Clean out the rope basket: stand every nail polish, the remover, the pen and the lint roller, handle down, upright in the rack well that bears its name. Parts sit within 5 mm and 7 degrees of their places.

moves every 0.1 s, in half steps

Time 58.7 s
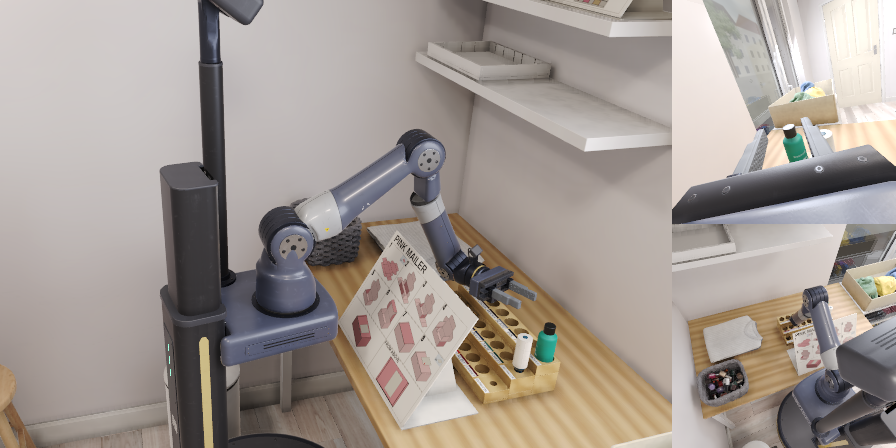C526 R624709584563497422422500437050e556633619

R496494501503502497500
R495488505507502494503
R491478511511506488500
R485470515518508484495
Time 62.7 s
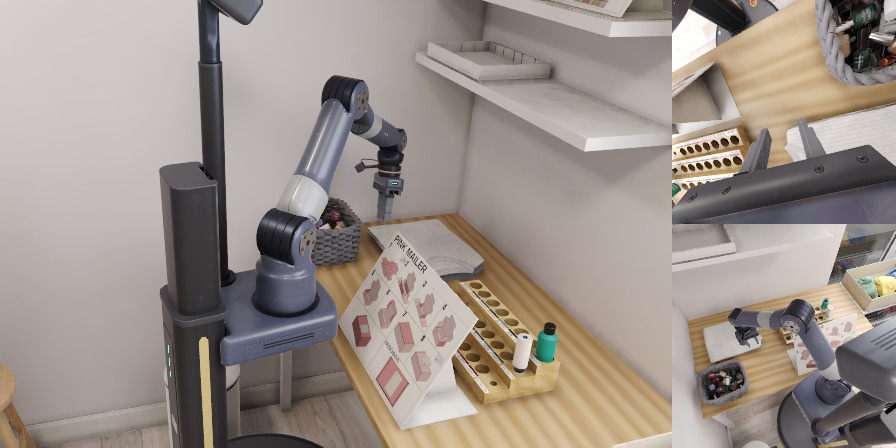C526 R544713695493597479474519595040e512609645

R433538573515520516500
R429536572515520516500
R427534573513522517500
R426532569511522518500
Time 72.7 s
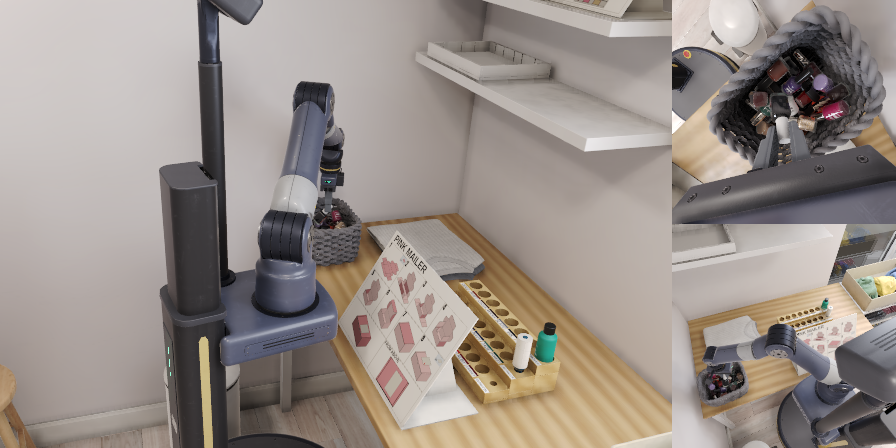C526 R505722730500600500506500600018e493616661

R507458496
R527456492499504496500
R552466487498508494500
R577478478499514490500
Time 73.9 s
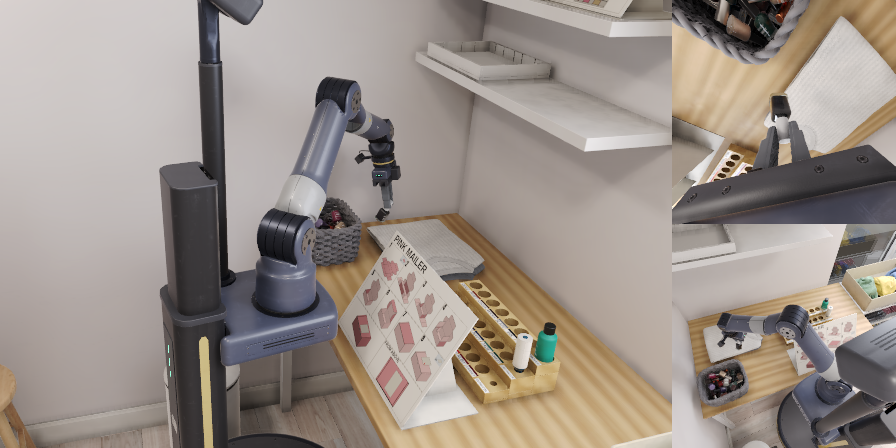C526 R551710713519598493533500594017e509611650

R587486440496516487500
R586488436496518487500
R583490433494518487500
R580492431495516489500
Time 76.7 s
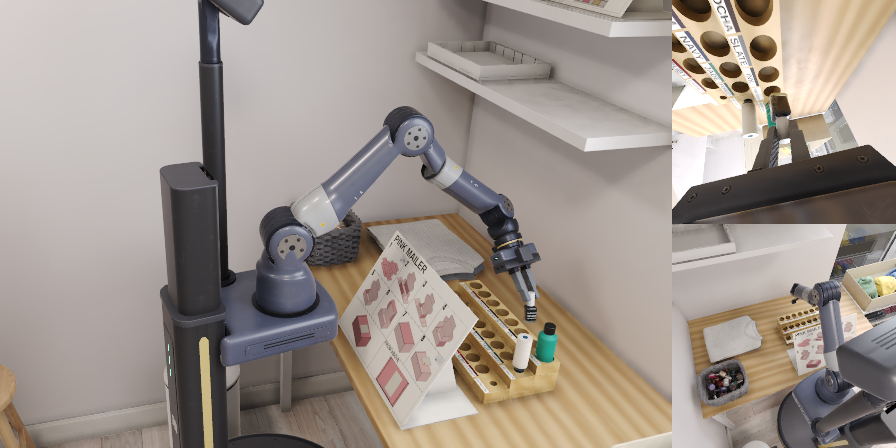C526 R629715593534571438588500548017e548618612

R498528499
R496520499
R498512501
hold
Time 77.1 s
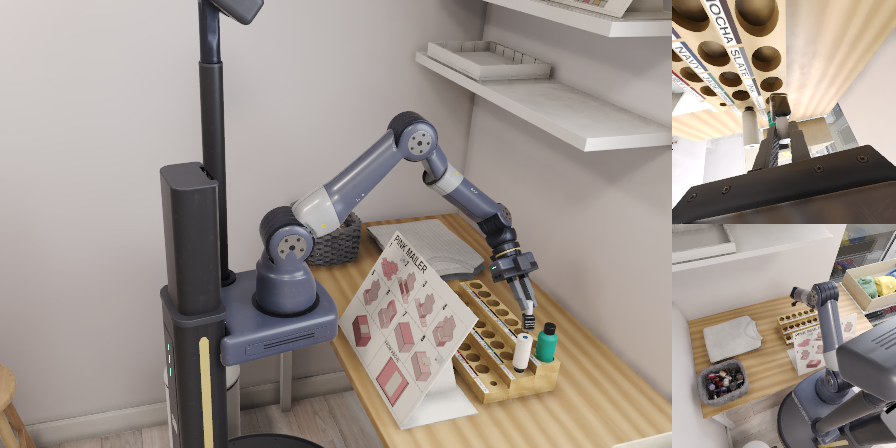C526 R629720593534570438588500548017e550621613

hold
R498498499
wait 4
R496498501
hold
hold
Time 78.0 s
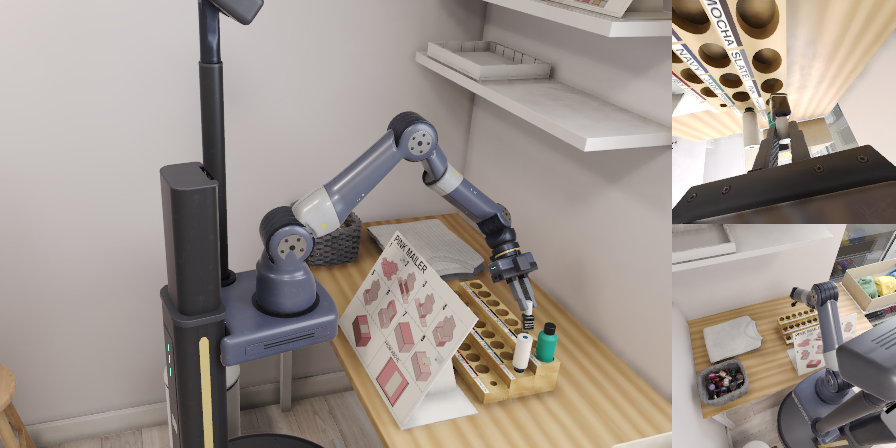C526 R629720593534570438588500548017e550621613

hold
R498500499
R497502497502500501500
R497506497507500502500
R495508497510500506500
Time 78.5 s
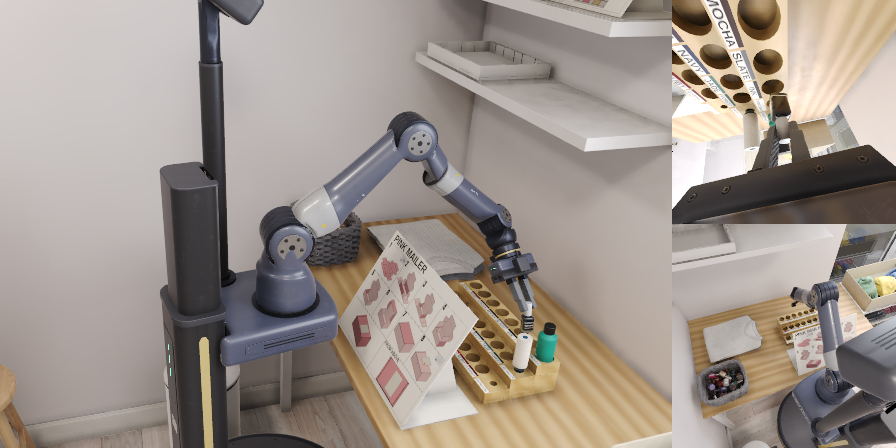C526 R629721593533572439588500548017e550620613

R494510500510500506500
R496510499509500504500
R496510499507500504500
R498510499505500505500
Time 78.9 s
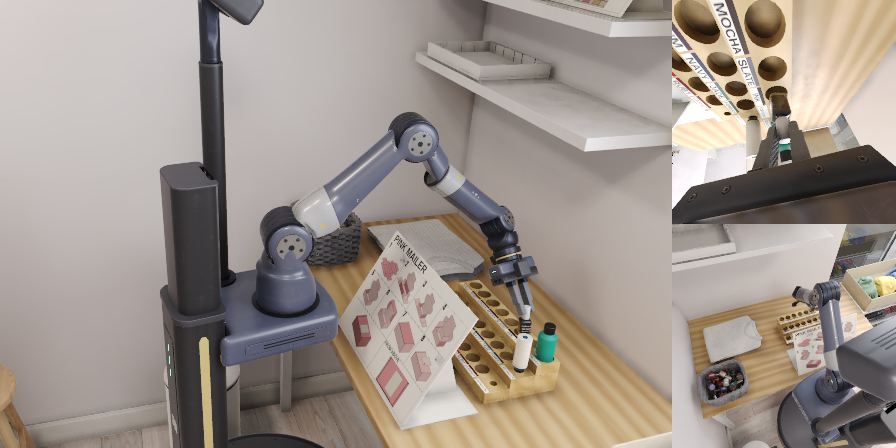C526 R628724593530577444588500548017e550620611

R498510499
R498510499502500499500
R498498499
hold
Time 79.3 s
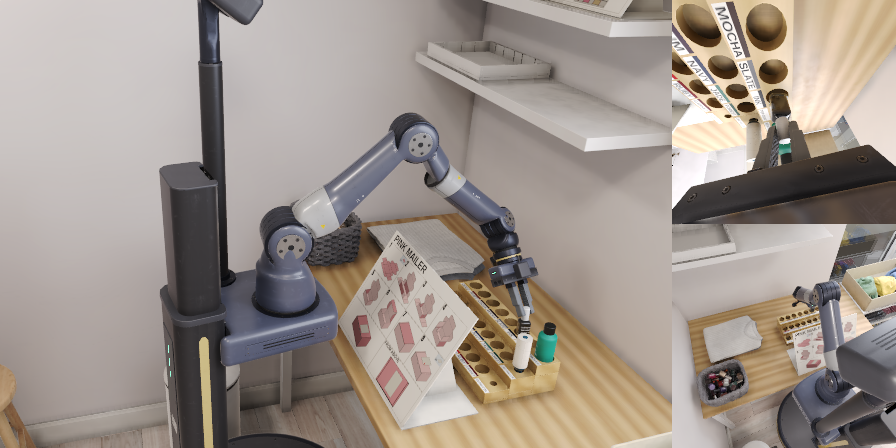C526 R628724593530578445588500548017e550620611

hold
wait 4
R498498501
R499498502
R497498503
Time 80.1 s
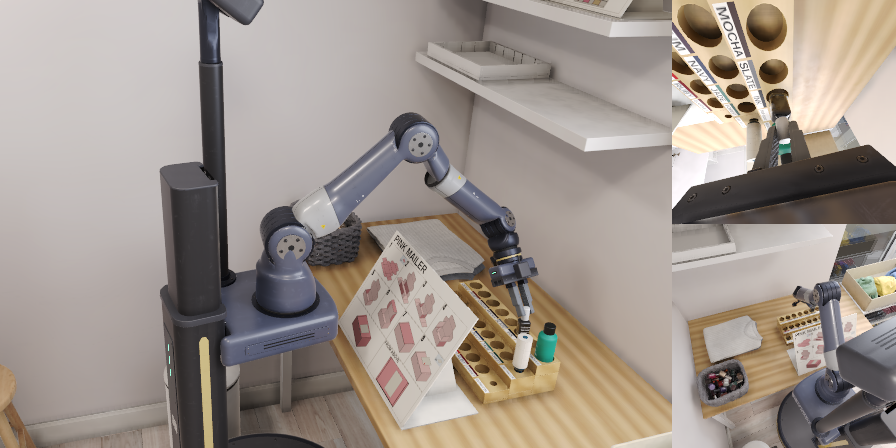C526 R628724593530578445588500548017e550620611

R497498505
R497498505
R497502505
R498506501
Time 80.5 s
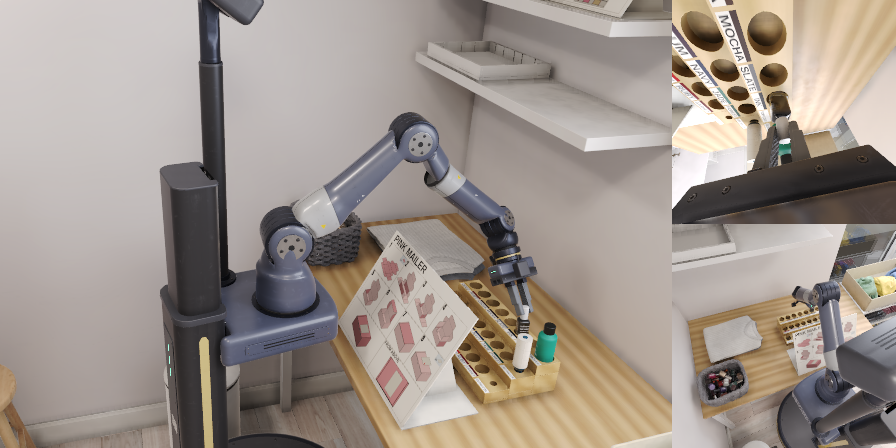C526 R628725594530578445588500548017e550621611

R498508499
R498508499
R498508499
R498508499
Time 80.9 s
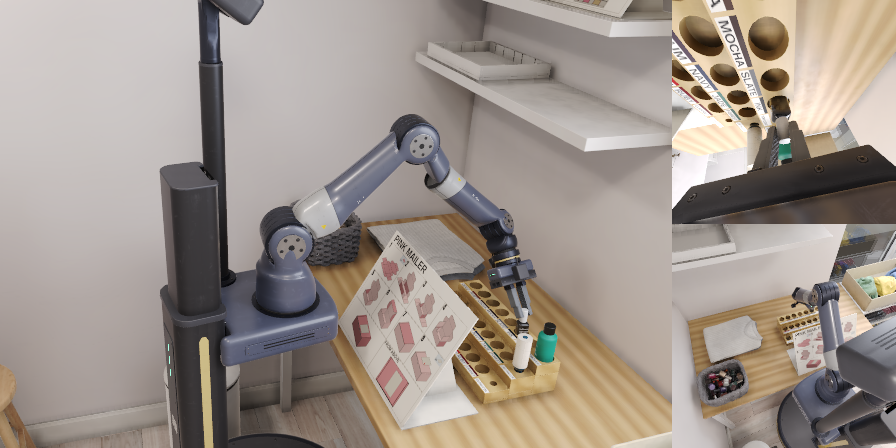C526 R628727594530578445588500548017e551622612

R498508499
R499510498
R499510498
R498508501
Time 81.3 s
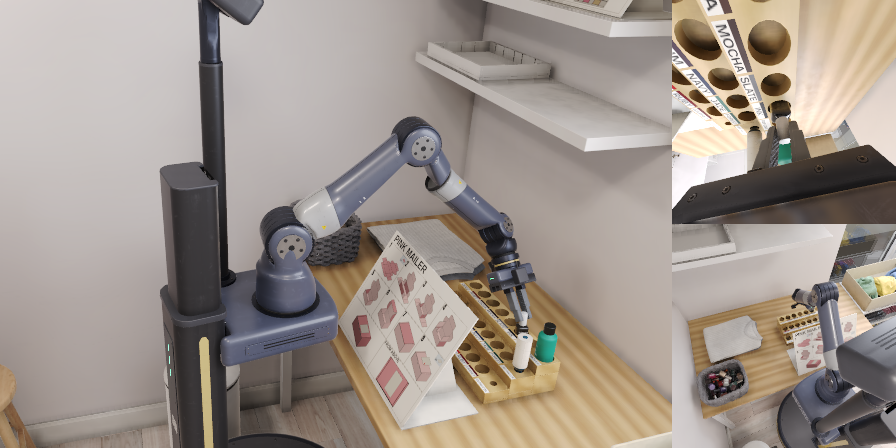C526 R628729594530578445588500548017e552623612

R498498499
hold
hold
R498498501
hold
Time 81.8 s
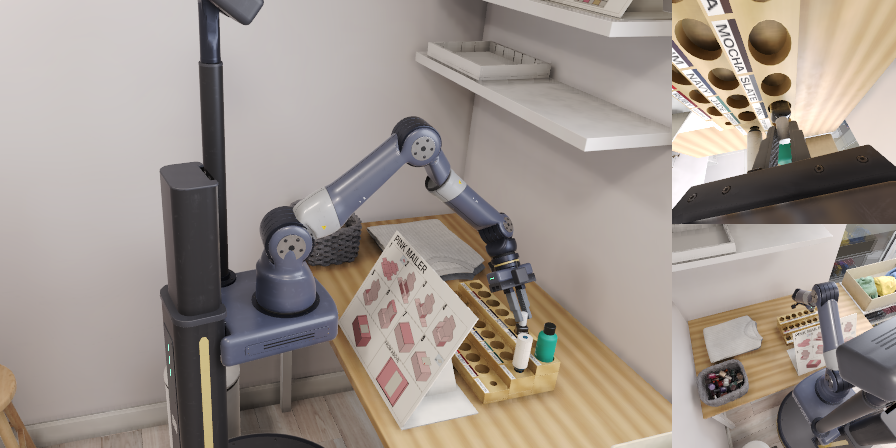C526 R628729594530578445588500548017e552623612

hold
R498498501500500500515
hold
hold
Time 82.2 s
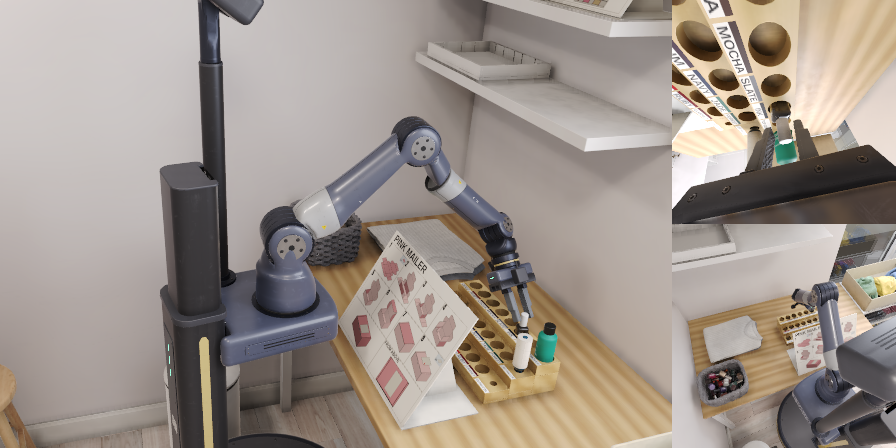C526 R628729595530578445588500548032e552623612

hold
hold
R498494499
R498490501
R497482503
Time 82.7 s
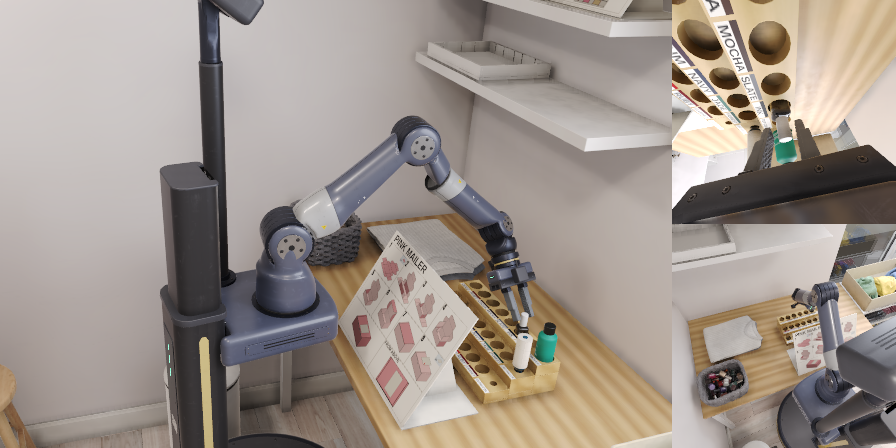C526 R627728595530578445588500548032e552622612

R493472506
R492460509
R494454508
R493450506
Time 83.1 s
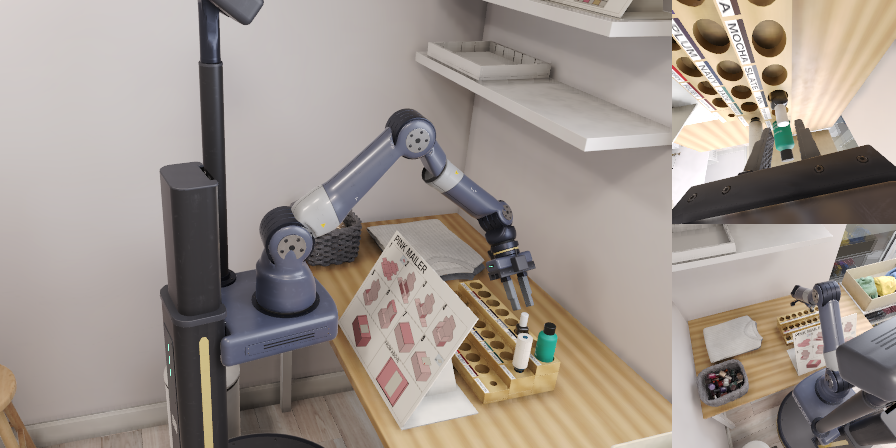C526 R627722596530578445588500548032e548618612

R493448506
R495460505
R497474503
R498488501
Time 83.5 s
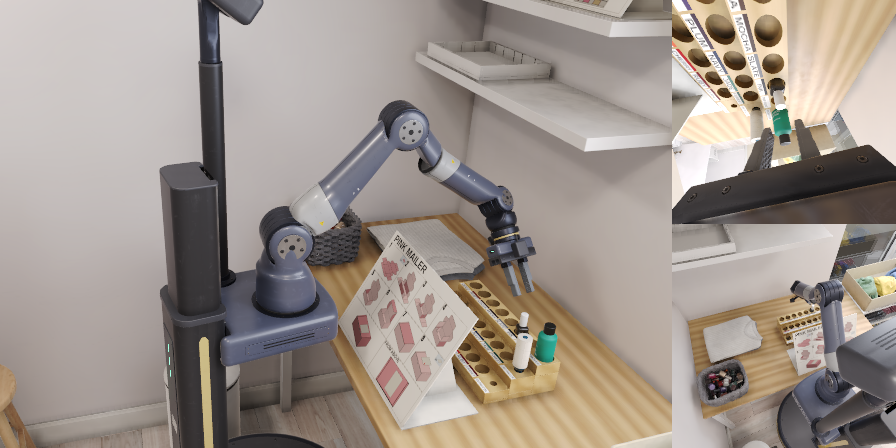C526 R626712598530578446588500548032e544614612

hold
hold
R497496505499496502500
R495490512499492504505
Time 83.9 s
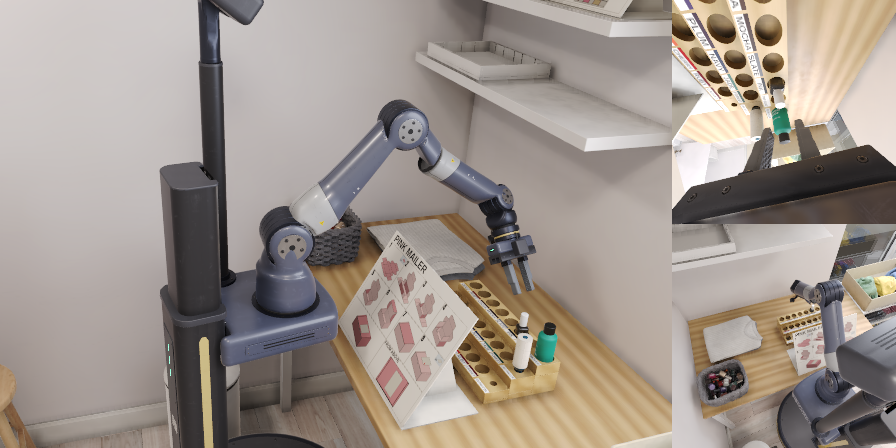C526 R626711598530578445587501549032e544613612

R492480523498486509500
R487472535497480511500
R483468544498474515500
R481466549497470518500
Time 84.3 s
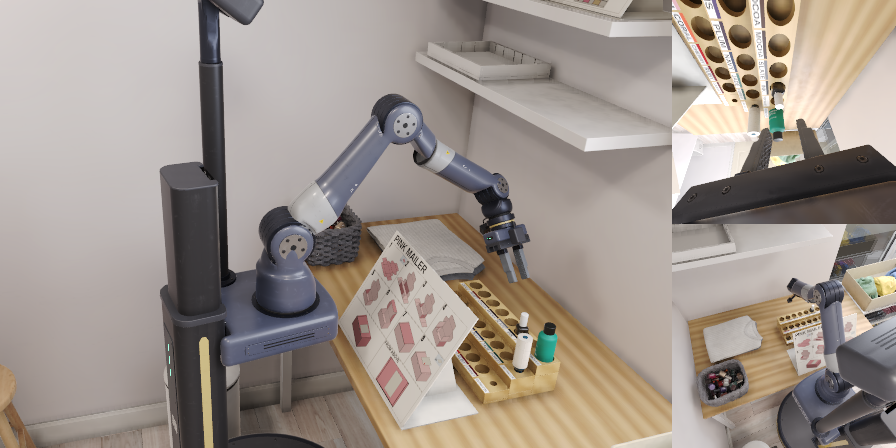C526 R623706606531580449579509561037e540610614

R479464550497470518500
R479464550497468518500
R476464548497468518505
R474464549497468518504
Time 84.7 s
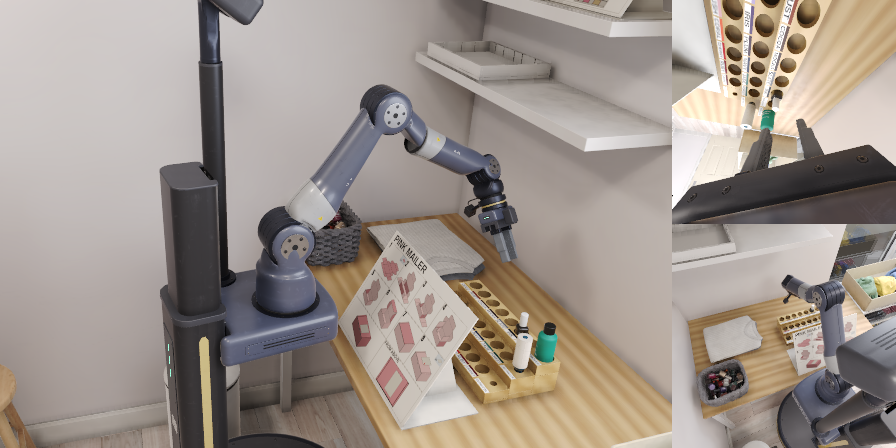C526 R619698617532583454560521578037e533606616

R472464548497468518500
R471466546497468518500
R471466546498468515500
R471466544498468515503
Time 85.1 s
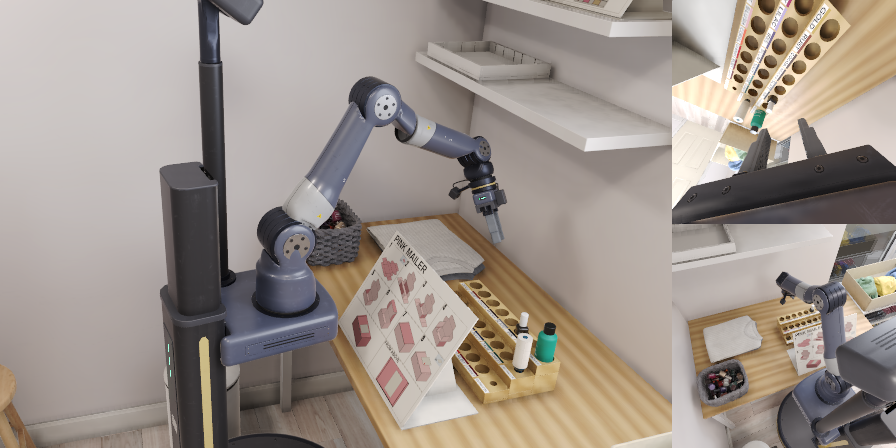C526 R614692626532585459539528588041e527602617

R467466545498468515500
R466468543498468515504
R466468541498466515500
R465470539498466515500
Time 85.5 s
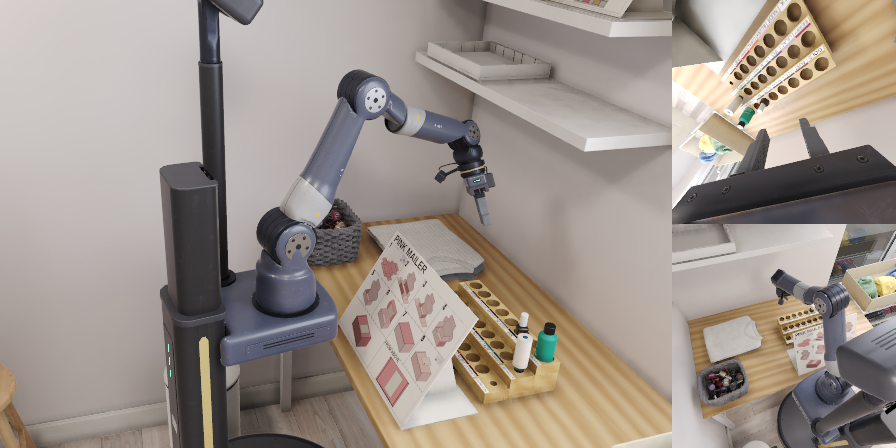C526 R606684638531589466508533594045e521598617

R465470537498466513500
R465472537499468513504
R465474537499468513500
R469478538499466511500
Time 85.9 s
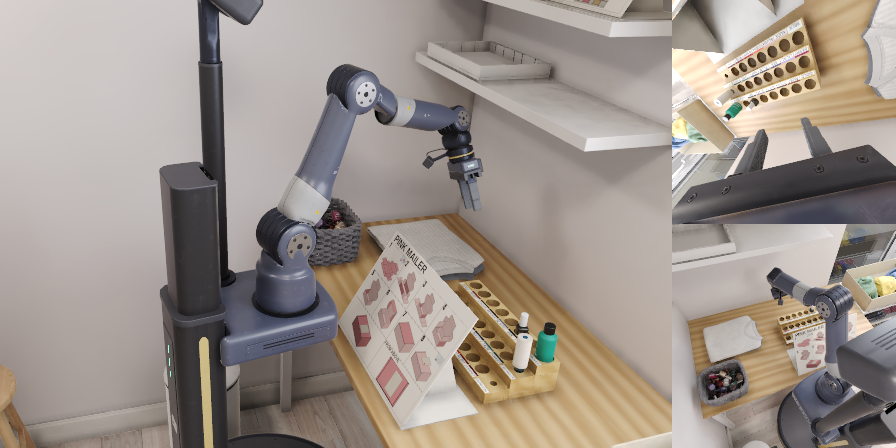C526 R598678646530591473481534592049e515596617

R469480536498466513500
R467482537498466513500
R467484537499466511500
R466488535499466511504
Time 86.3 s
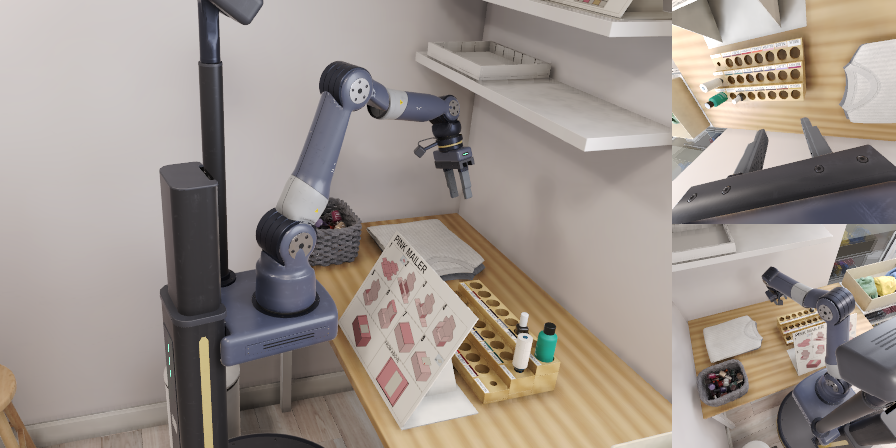C526 R591674655529593479455533583049e511594617

R466492535499466513500
R469492538499466513503
R469494538499466511500
R469498538499464511500
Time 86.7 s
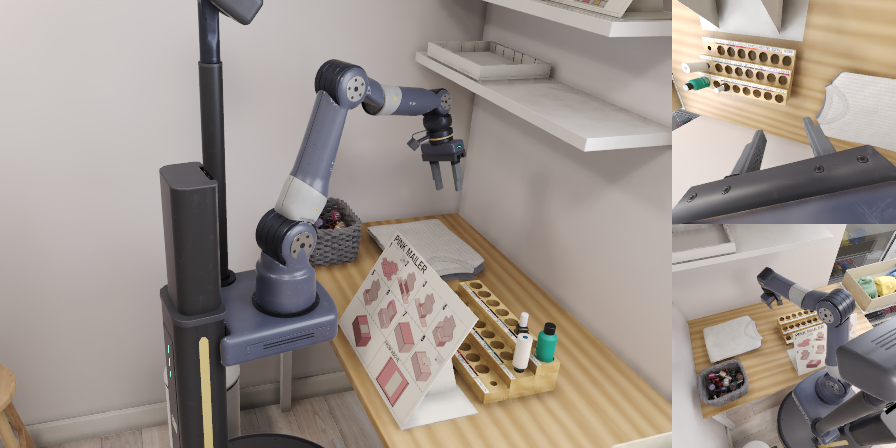C526 R584673663525596485432529568055e508594618

R469500538499464511500
R471502537499466511500
R471504537499464511500
R471506537499464511500
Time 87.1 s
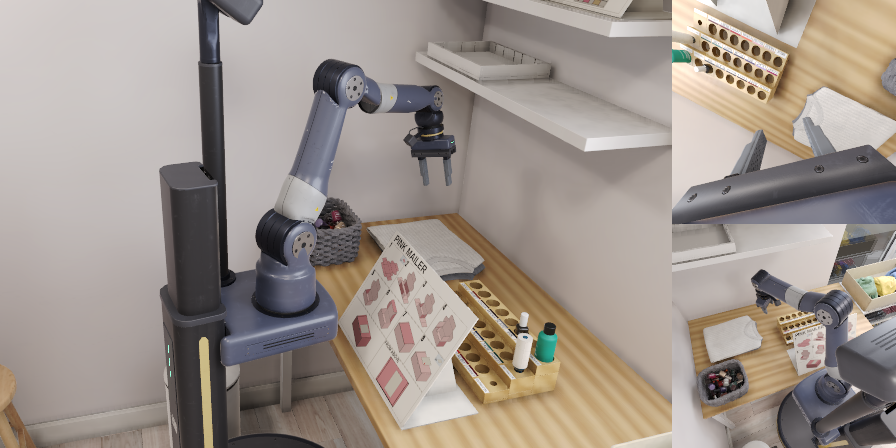C526 R578673672521597490414523546055e508594620

R470508540499464511500
R470510540500466508500
R470514540500466508500
R472516539499464511500
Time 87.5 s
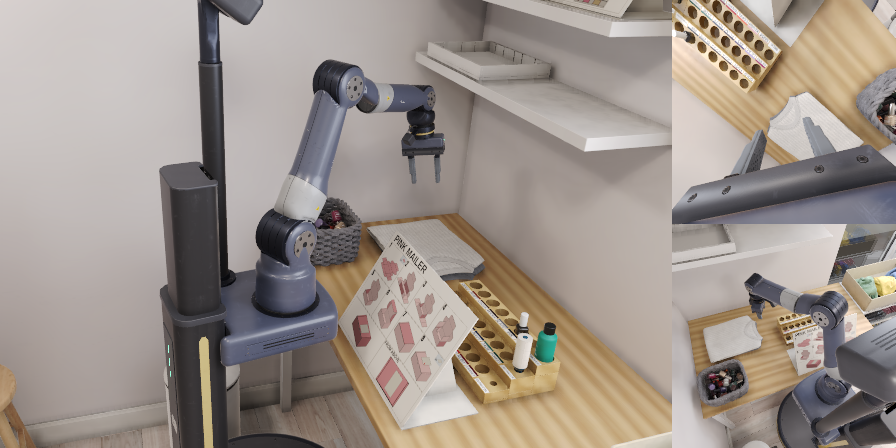C526 R571676681516599494404517521055e508595624

R472518539499464511500
R472520539501466510500
R470524540501466510500
R470526540500464508500
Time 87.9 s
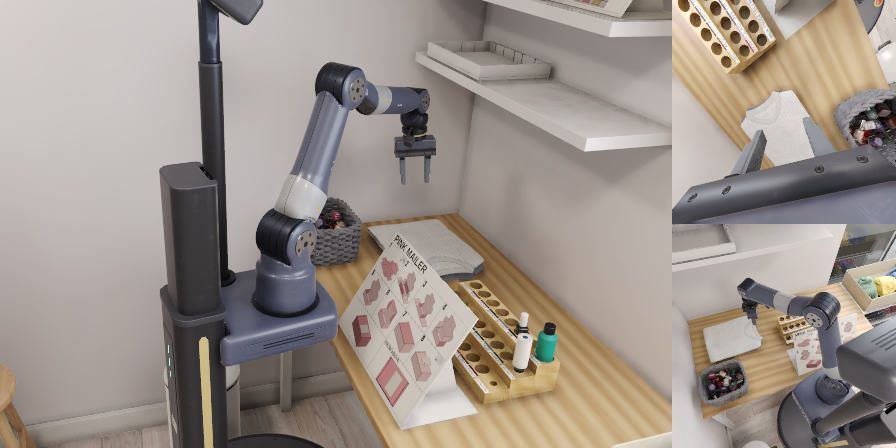C526 R565681690509600497401509494055e509598629

R470530542500464508500
R470532540501466510500
R470534540503466510500
R467532538503464510500
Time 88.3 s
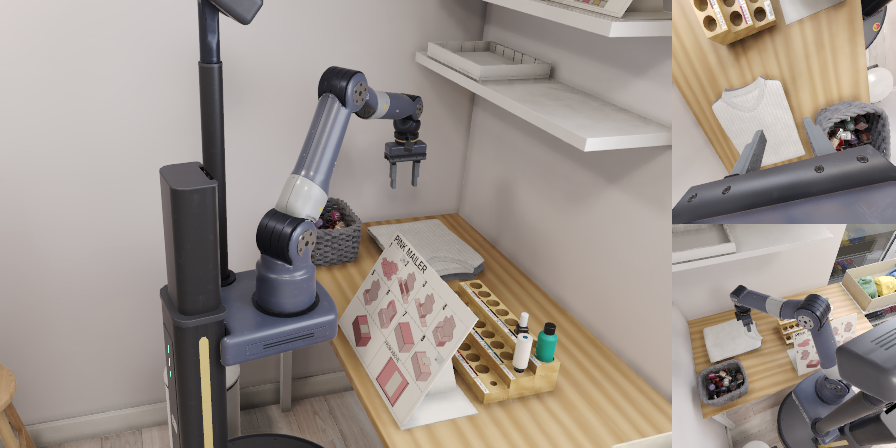C526 R558688700503600499405503468055e510601635

R465532537503464510500
R465532537503466510500
R465532537503466510500
R464534535502464508500
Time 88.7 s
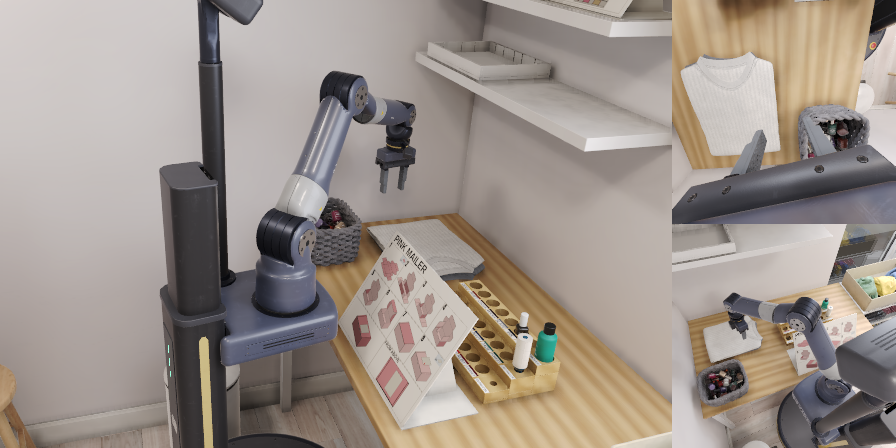C526 R551695709496600500418497443055e511606642

R462536534502464508500
R460534534505464509500
R457534533505466509500
R457534531505466509500
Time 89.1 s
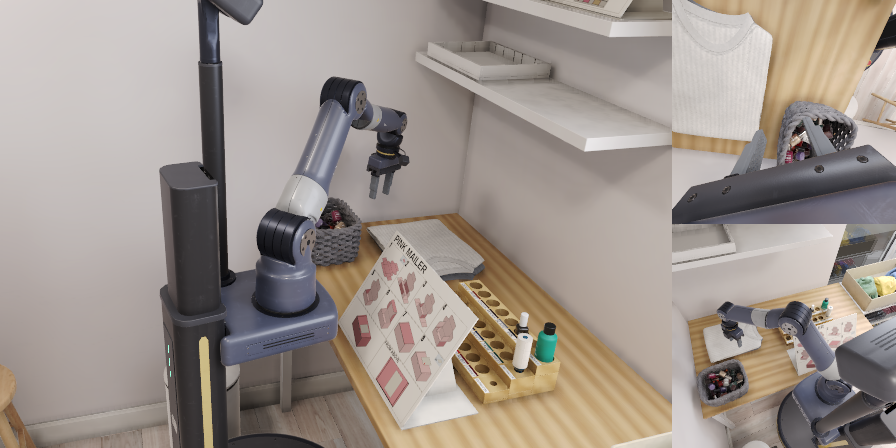C526 R542703717490599500436493423055e511611649

R455534532505466509500
R454536530507464509500
R454538528507464510500
R453536526505466511500
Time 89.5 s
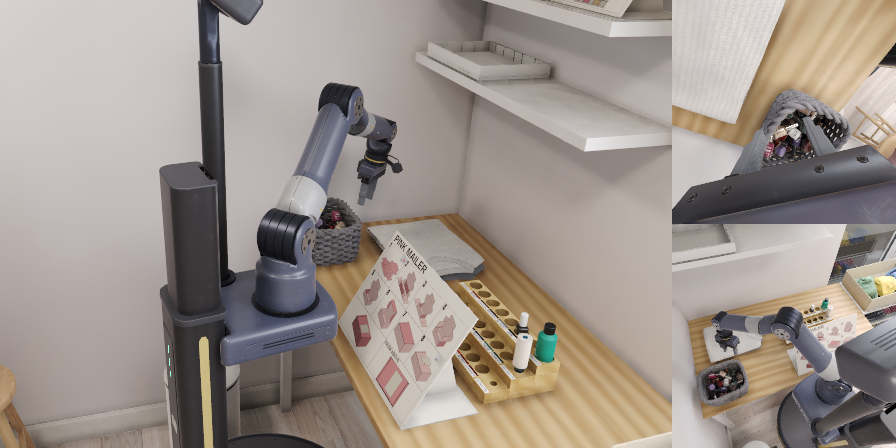C526 R532712724483598500460493409055e510616655

R451538526507466509500
R451540524507466509500
R451538524507466510500
R452536522509466510500
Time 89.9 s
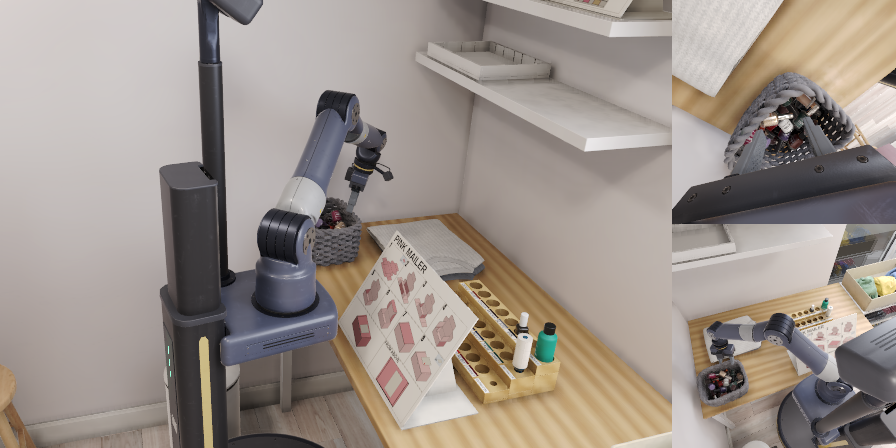C526 R521721730476597499485495401055e508623662

R455532517509470508500
R460526513506474507500
R472518510504482505500
R485510504503490503500
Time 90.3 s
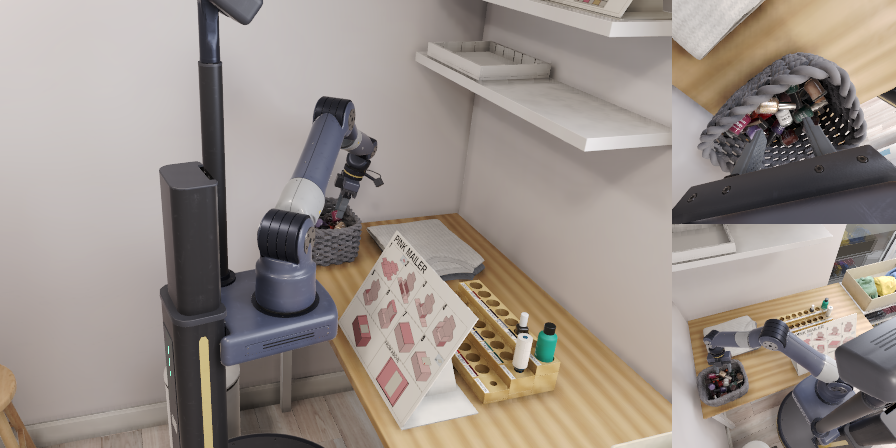C526 R513727734471596497505499400055e506627666

R494502500502496501500
hold
hold
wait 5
R499498498499502498500
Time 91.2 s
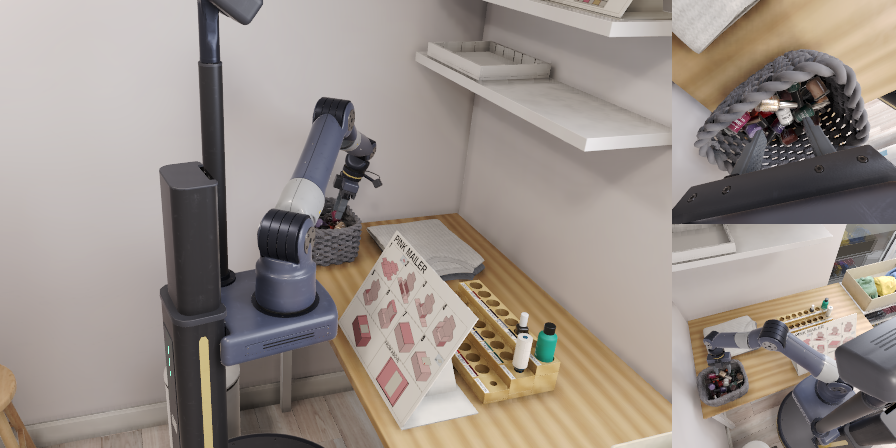C526 R512727734470595498507500400055e506628666

R496498499499506498497
R492498502497514497507
R489496505496520493506
R486496508495524491506
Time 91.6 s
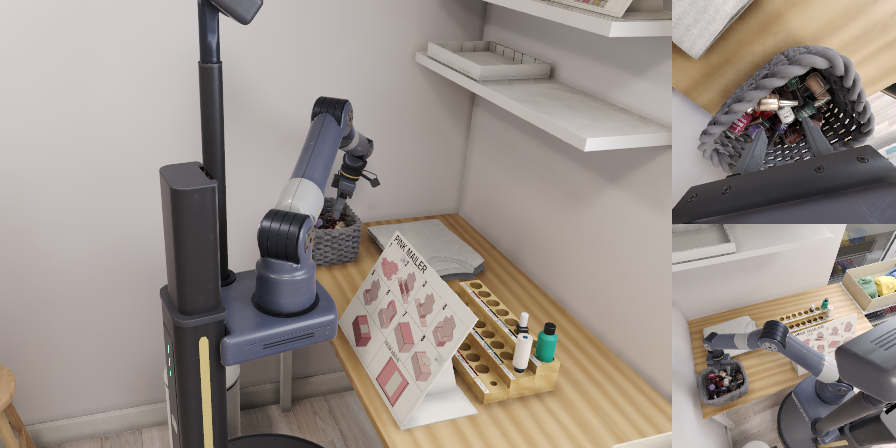C526 R511727735473596498497498400049e504627666

R484496509495528489506
R484496509493530490506
R484494509493530490506
R484496509493530490506
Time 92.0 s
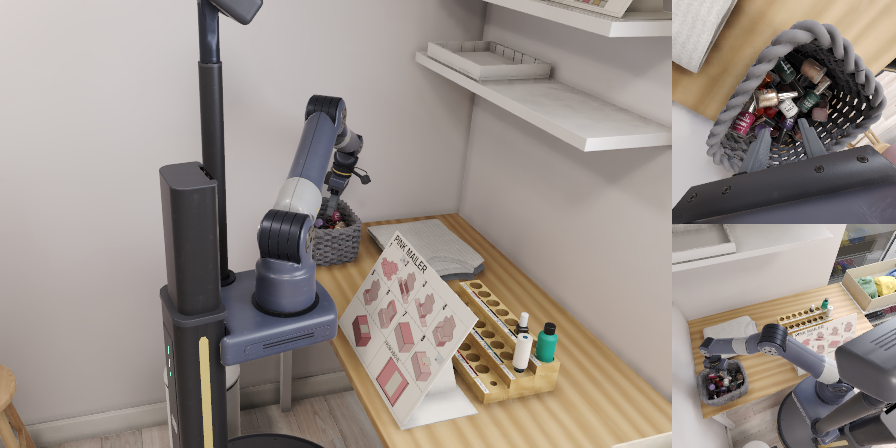C526 R507727737481598498475493403041e500626667

R484498509493528490506
R484500509493528490505
R484500509493530490506
R484502509493530490500
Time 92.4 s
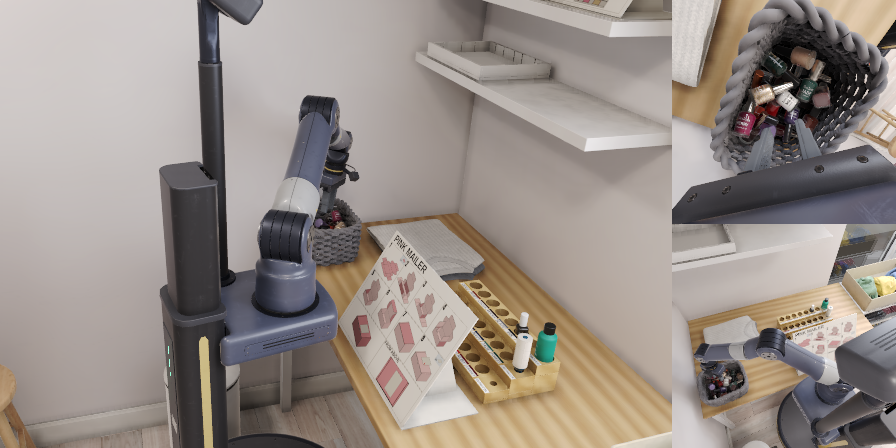C526 R504727740488599496453491412033e496628669

R482502509493530490500
R482504509493530490500
R484506509495530489500
R483506507495530489500
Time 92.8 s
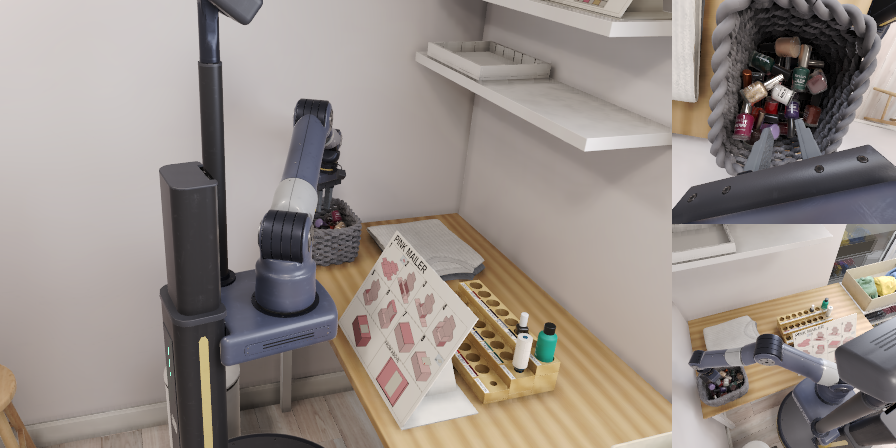C526 R500728742495600493434491425033e492631671

R483508507495530489500
R484510509495530489500
R484512509495530489500
R482512509495530489500
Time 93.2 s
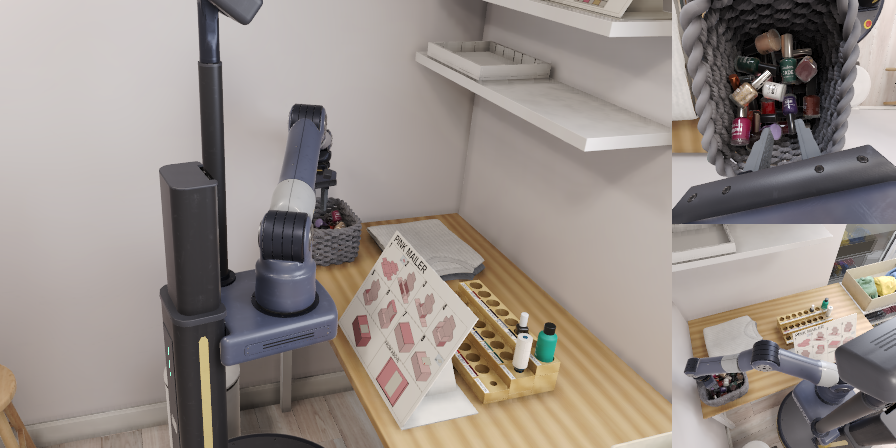C526 R496731744501599489418495443033e489635675

R483512507495528489500
R485510506495526491500
R487508504496522493500
R492506502496516495500
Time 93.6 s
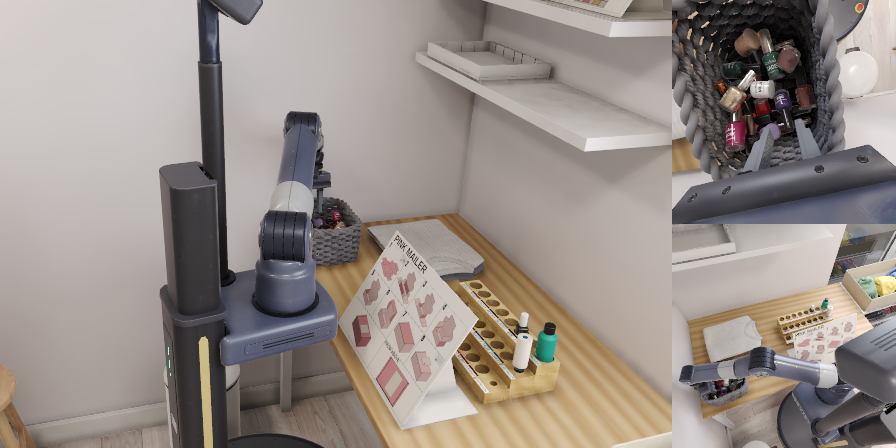C526 R493733746506599485409499459033e485641678

R496504501497508497500
hold
R499498498500502500500
hold
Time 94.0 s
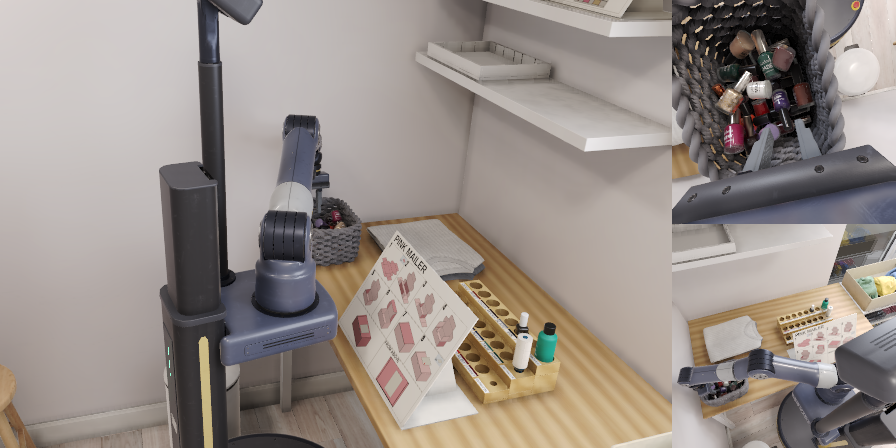C526 R492734747507598483406500465033e485643678

hold
R499500498500500500503
hold
R499502496500500500497
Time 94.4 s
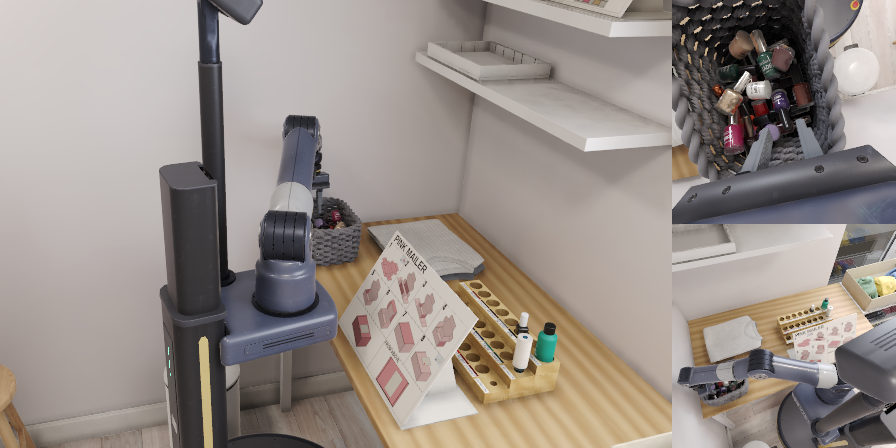C526 R492734747507598483406500465035e485644679

R499506496500500500496
R499510496500502500500
R501510496500502500496
R501508496500502500496
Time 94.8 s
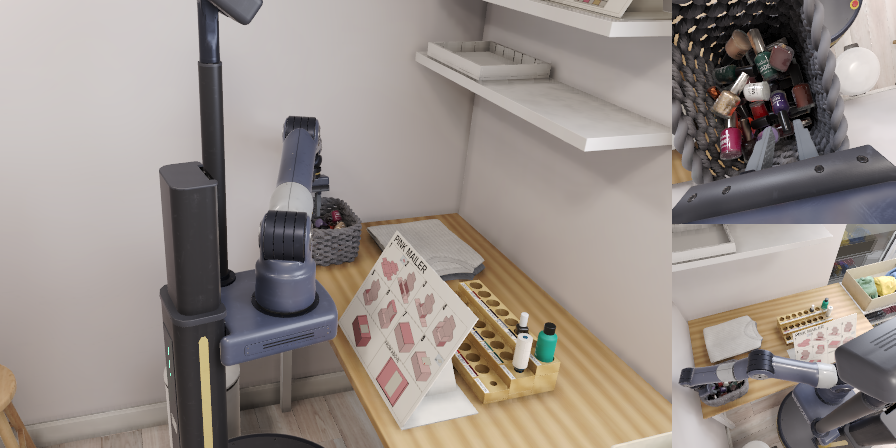C526 R492736746506598482406500466029e485644679

R501508498500502500500
R501510498500502500500
R501510496500502500500
R501508496500502500500
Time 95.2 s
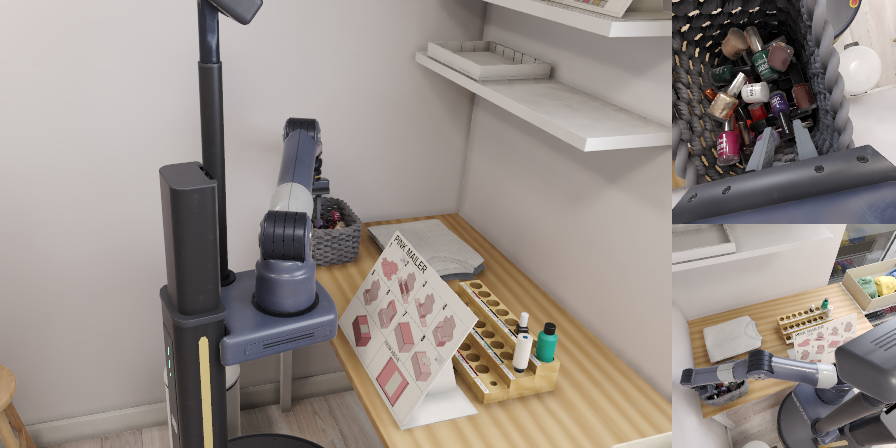C526 R493739746506598482405500468028e485646679

R499508496500502500503
R499510496
R501510496500500500496
R501508496
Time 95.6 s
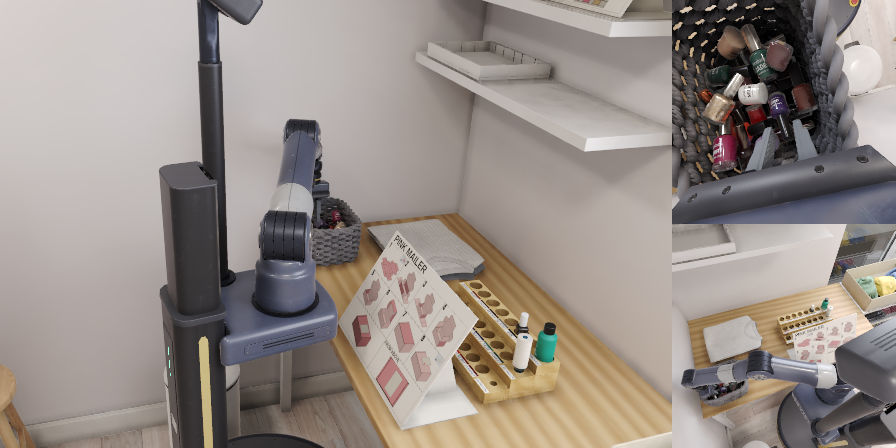C526 R493741745506598482405500468027e485647680

R501508496
R501508496
R501508496
R501508496
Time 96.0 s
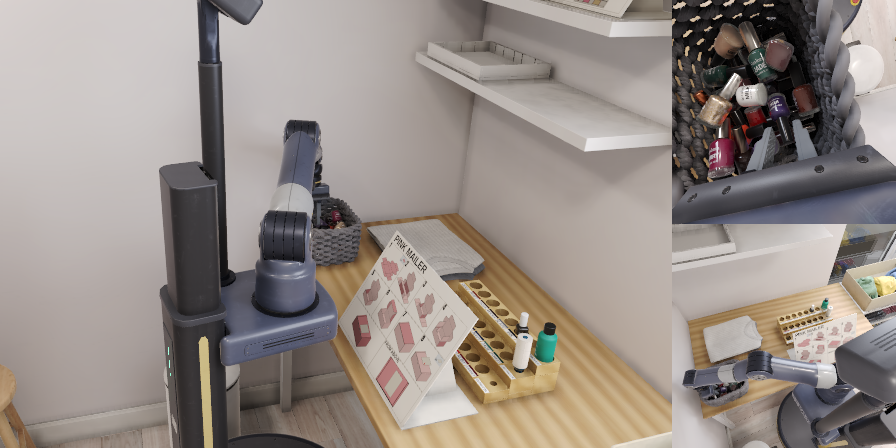C526 R493743745506598482405500468027e485647680

R501508496500500500503
R501506496
R501502498500500500496
R499500498
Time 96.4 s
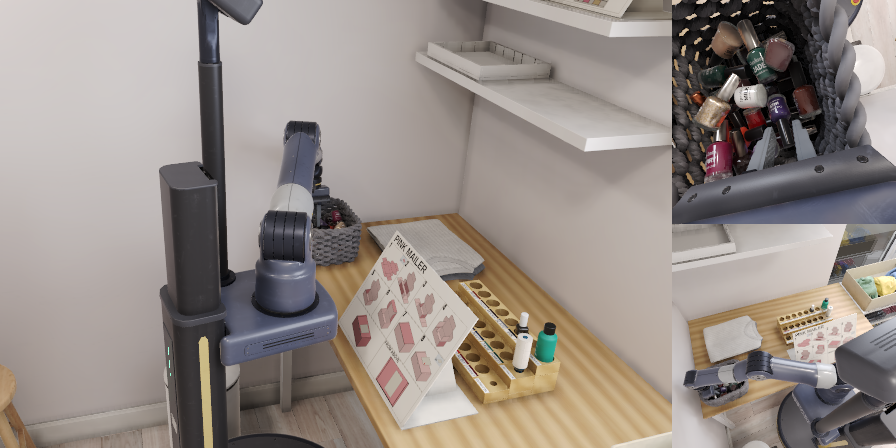C526 R493745745506598481405500468026e486648680

R499500498
hold
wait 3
R499498498500500500496
hold
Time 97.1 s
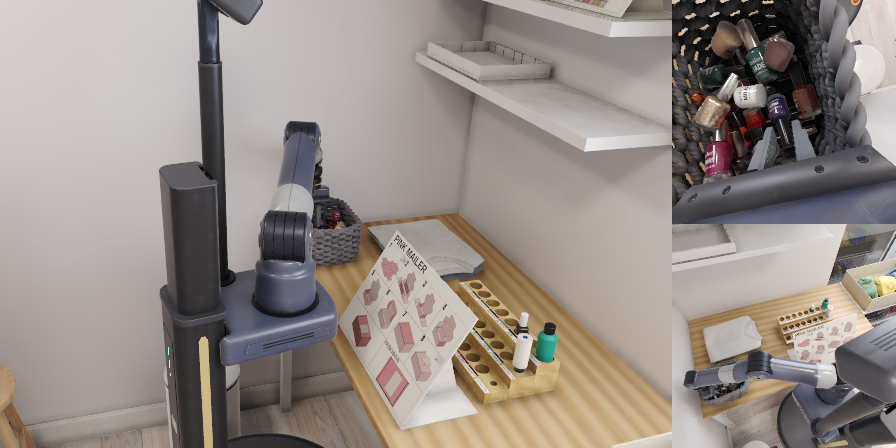C526 R493745745506598481405500468022e486648680

hold
R499498498502500499496
hold
R501498498500500500496
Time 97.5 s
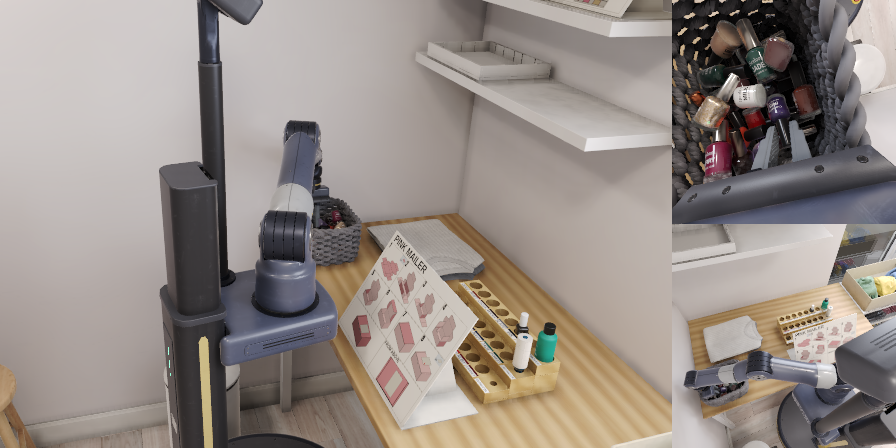C526 R493745745506598482405500468018e485648680

hold
R499498498500500500496
R499498498
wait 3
R499496498
R501492496
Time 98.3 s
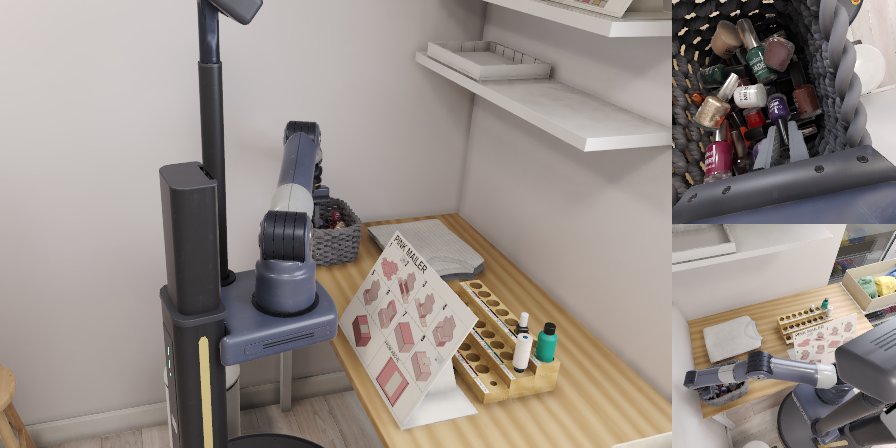C526 R493745745506598482405500468015e485648680

R501484496
R501476496
R501464496
R500452494
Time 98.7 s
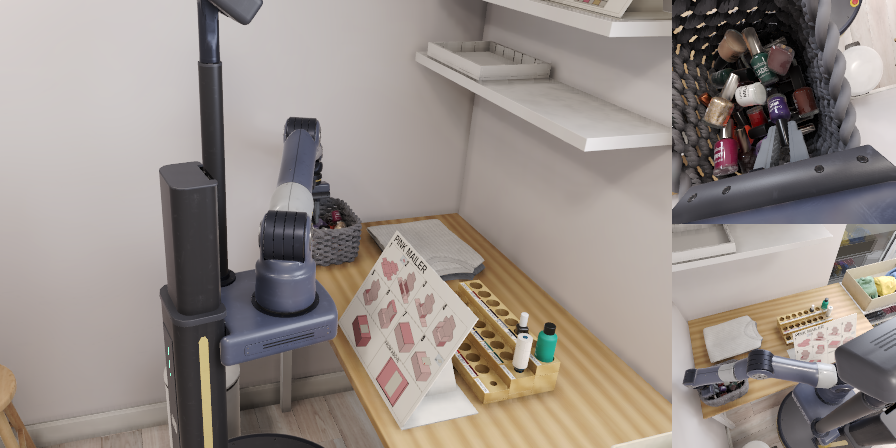C526 R493740744506598482405500468015e486644679

R502440491
R506436490
R518436489499500502500
R529438485500500506500
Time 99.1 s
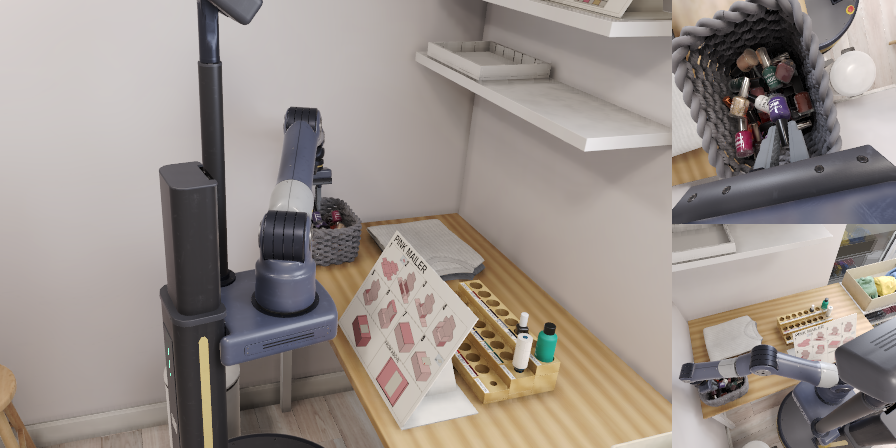C526 R495727743505598482405499468015e486636675

R544444479500500508500
R557448473501500510500
R570452468502500514500
R577454464502500516500
